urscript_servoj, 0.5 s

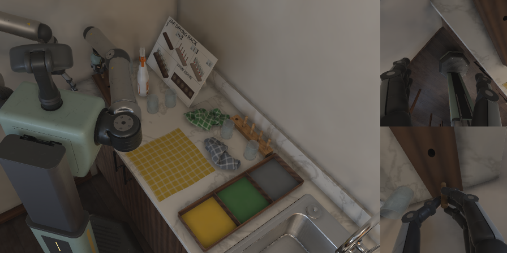R joints 97 -19 -122 37 -58 20 36, 693 130 1003, 26 13 -96, -50 87 -2, 12, tips 0 -14 145, 23 4 147, 0 15 147, -23 6 147. L joints 140 37 -139 128 -56 22 -100, 432 222 1094, 0 0 -100, 0 -100 0, 126, tips 0 76 145, 23 -74 147, 0 -74 147, -23 -74 147. Torso joints 814. Base. Camera -668 -554 2320, 64 9 -76, 22 -97 8
servoj([1.6848, -0.3387, -2.1330, 0.6517, -1.0070, 0.3557, 0.6289]) # right
rq_move(232) # right
set_thumb([0.000, -0.014, 0.145]) # right
set_index([0.023, 0.004, 0.147]) # right
set_middle([0.000, 0.015, 0.147]) # right
set_ring([-0.023, 0.006, 0.147]) # right
servoj([2.4450, 0.6510, -2.4287, 2.2324, -0.9791, 0.3769, -1.7415]) # left
rq_move(0) # left
set_thumb([0.000, 0.076, 0.145]) # left
set_index([0.023, -0.074, 0.147]) # left
set_middle([0.000, -0.074, 0.147]) # left
set_ring([-0.023, -0.074, 0.147]) # left
set_torso([0.814])
set_base([0.000, 0.000, 0.0000])

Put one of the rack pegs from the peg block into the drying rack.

servoj([1.6925, -0.3349, -2.1275, 0.6591, -1.0120, 0.3555, 0.6294]) # right
rq_move(255) # right
set_thumb([0.000, -0.012, 0.144]) # right
set_index([0.023, 0.002, 0.147]) # right
set_middle([0.000, 0.012, 0.146]) # right
set_ring([-0.023, 0.005, 0.146]) # right
set_base([0.000, 0.000, 0.0003])
